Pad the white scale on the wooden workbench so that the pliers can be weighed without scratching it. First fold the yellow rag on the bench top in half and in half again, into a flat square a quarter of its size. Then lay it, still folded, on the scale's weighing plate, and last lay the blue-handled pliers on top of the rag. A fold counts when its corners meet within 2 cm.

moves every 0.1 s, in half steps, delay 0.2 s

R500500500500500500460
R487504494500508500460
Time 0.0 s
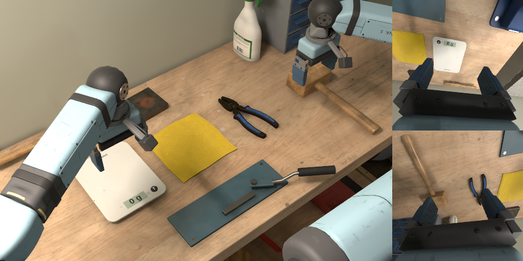C547 R566712497500600500420500440094e662679473 L452701421500600500420500440094e418669328

R469512483500522500460
R444522472500540500460
R424532463500554500500
R413536457500560500500
R411536455500564500500
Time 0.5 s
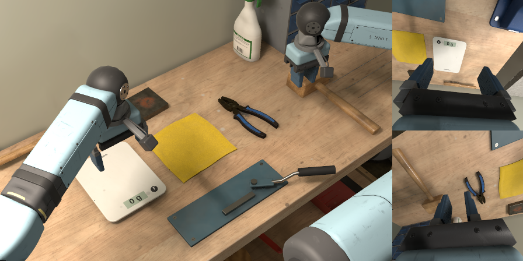C547 R554717492500600500406500465029e652681476 L452701421500600500420500440094e418669328

R410538453500566500500e419508513
R408538454500564502500e418508509
R408538454500564502500e414512505
R410540453500564500500e409518500
R413544457500562502500e416516497
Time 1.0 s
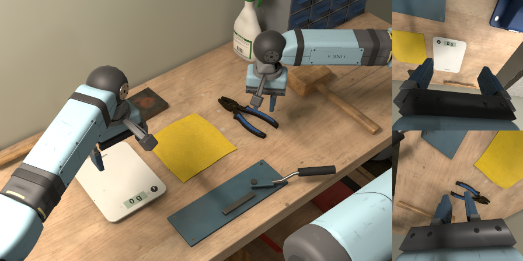C547 R531726480500600500402500520029e634683479 L452701421500600500420500440094e418668328

R418550460503558504500e421522492 Le500502500
R424558463505548505500
R428572464506538509500
R440572472508528509500
R454558480507520507500
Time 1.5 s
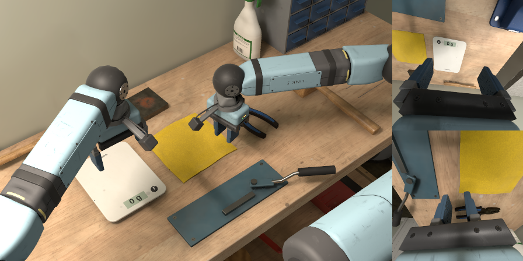C547 R508741468498600502426497567029e610689477 L452701421500600500420500440094e418669328

R474536489503512506500
R491514496
hold
R500500500500500500500
hold
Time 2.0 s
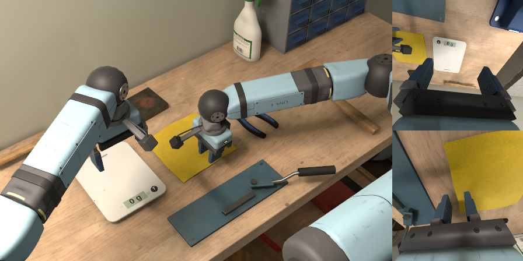C547 R499752464494600506436492577029e601696475 L452701421500600500420500440094e418669328

R500510500
R498524500
R494532499
R494532499
R498528500
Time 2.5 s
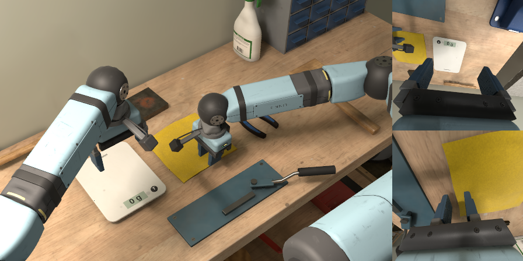C547 R499755464494600506436492577029e600697475 L452701421500600500420500440094e418669328

R498526500
R498520500
hold
hold
hold
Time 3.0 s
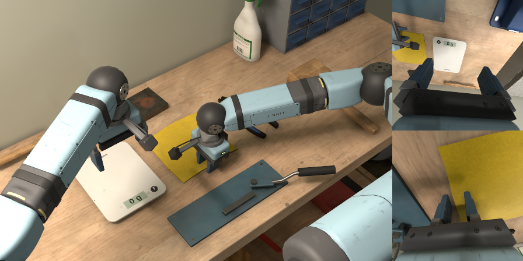C547 R498762464494600506436492577029e599701474 L452701421500600500420500440094e418669328

hold
R500502500
R500506500
R500508502
hold
R500508502
hold
hold
R500508502500500500472
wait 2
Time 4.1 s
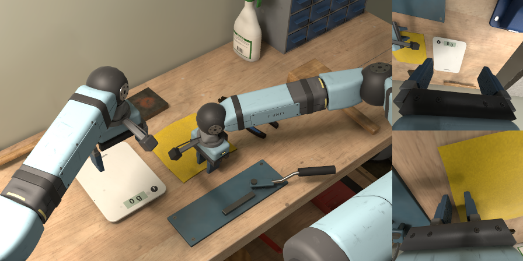C547 R498762464494600506436492577029e599701474 L452701421500600500420500440094e418669328

R500508500
hold
hold
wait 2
R495486507502500502500
R487464519507500505500
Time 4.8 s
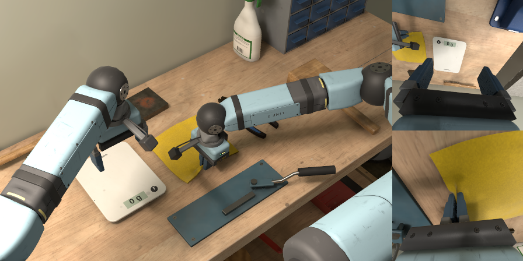C547 R498762465494600507436491577004e599701474 L452701421500600500420500440094e418669328

R475448533512500508500
R465450543514500510500
R455468555514500510500
R451490564512500508500
R449504566507500505500
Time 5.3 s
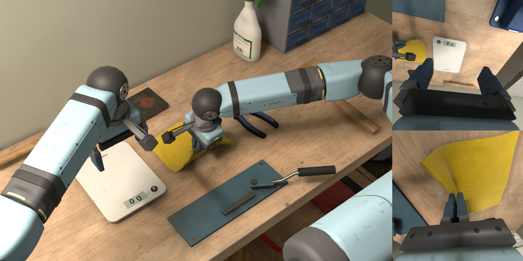C547 R492752473488598516437480575004e597696474 L452701421500600500420500440094e418669328

R451512564502500502500
R454522559495500495500
R461532554488500490500
R474534533484500489500
R488528514484500489500
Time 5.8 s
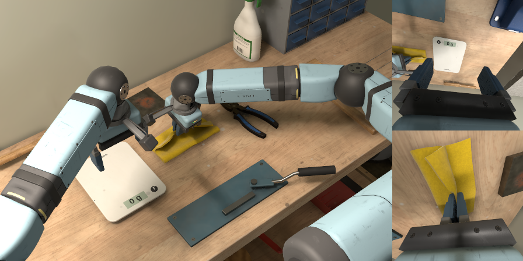C547 R478755490489598516437481575004e584697468 L452701421500600500420500440094e418669328

R499514504
R500504500498500498500
hold
hold
R500502500500500498500
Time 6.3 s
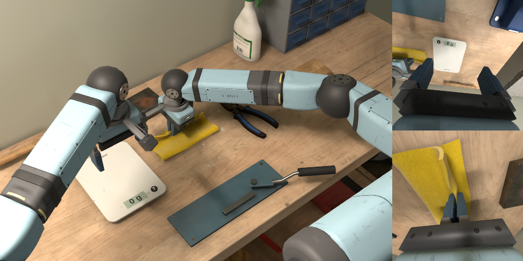C547 R476759494495600507436491577004e574700462 L452701421500600500420500440094e418669328

hold
hold
R502500500500500500525
hold
R500500500
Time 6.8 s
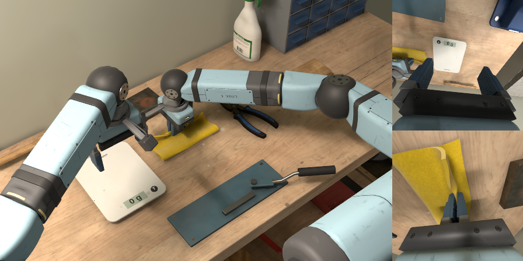C547 R476759494495600507436491577004e573700462 L452701421500600500420500440094e418669328

hold
hold
hold
R500490498
R499464496
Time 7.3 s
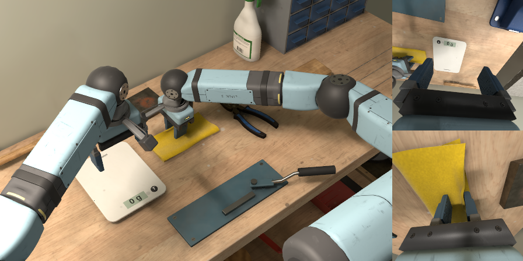C547 R476759494495600507436492577029e573700462 L452701421500600500420500440094e418669328

R499450492500492498500
R494460481499472496500
R491478471499452492500
R490490469498440490500
R490496469498438488500
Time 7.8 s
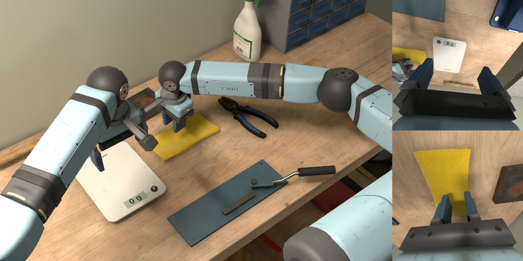C547 R475751490496600506425493566029e574696463 L452701421500600500420500440094e418669328

R490500467498436488500
R490500465498436490500
R490500465498436490500
R489502463498436488500
R489502463498436488500
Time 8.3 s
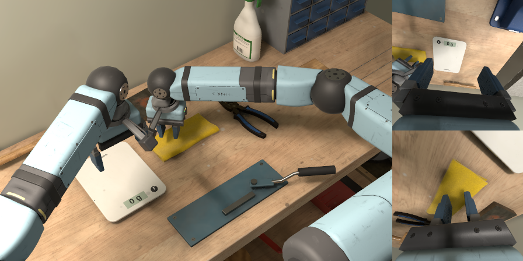C547 R472750481504600505401503511029e569694460 L452701421500600500420500440094e418669328

R490500465498436490500
R490500465498438490500
R490502469498444490500
R492502477499456492500
R495500485499472496500
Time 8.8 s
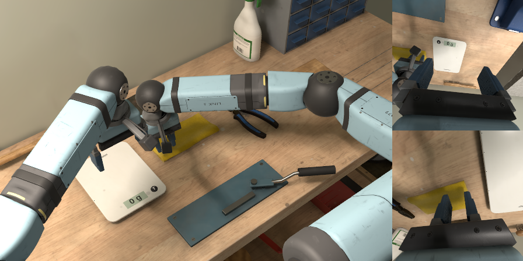C547 R469750471510599507413513452029e564693457 L452701421500600500420500440094e418669328

R499498494500488498500
hold
R500500500500500500500
hold
R497506507
R489520518
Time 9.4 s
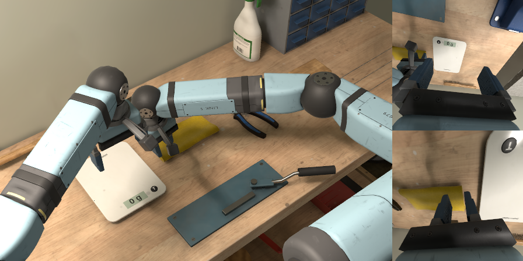C547 R468750468512599509424515437029e562692455 L452701421500600500420500440094e418669328

R481534528
R479540530
R484540525
R493536516
R499528508
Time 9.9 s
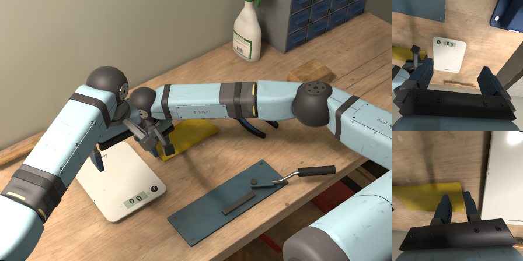C547 R465757474512599509424515437029e557696450 L452701421500600500420500440094e418669328

R501514504
hold
hold
R500506502500500500471
hold
hold
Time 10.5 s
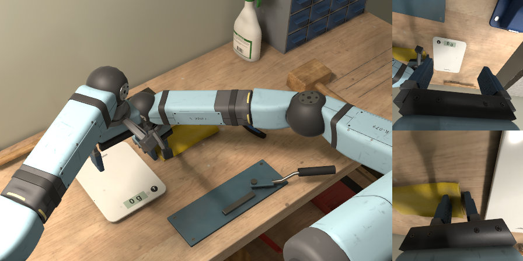C547 R464762476512599509424515437029e554699447 L452701421500600500420500440094e418669328

hold
hold
hold
R505488503496500503500
R512466508495500505500
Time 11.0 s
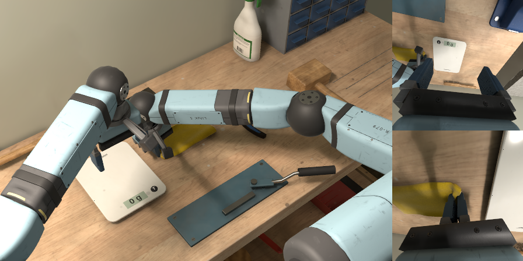C547 R464761476512599509424515437005e554699448 L452701421500600500420500440094e418669328

R519448515495500507500
R524438518494500509500
R533442526490500512500
R541454533486500515500
R546470538483500519500
